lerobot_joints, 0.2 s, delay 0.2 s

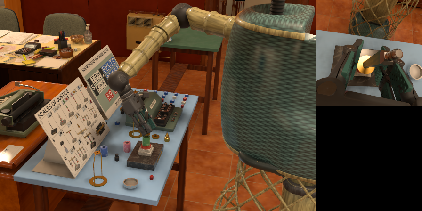R joints 92 31 64 109 -59 -77 -114, 513 -35 154, -60 0 -80, -1 100 1, 33. Torso joints 793. Base. Camera -141 1404 997, 35 -83 -42, -92 -40 3
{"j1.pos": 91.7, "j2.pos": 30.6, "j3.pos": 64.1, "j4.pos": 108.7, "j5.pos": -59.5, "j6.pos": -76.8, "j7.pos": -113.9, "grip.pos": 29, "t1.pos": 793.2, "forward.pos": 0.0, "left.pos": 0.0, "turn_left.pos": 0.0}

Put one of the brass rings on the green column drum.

{"j1.pos": 91.2, "j2.pos": 30.3, "j3.pos": 63.5, "j4.pos": 108.4, "j5.pos": -60.3, "j6.pos": -75.9, "j7.pos": -114.1, "grip.pos": 24, "t1.pos": 793.3, "forward.pos": 0.0, "left.pos": 0.0, "turn_left.pos": 0.0}
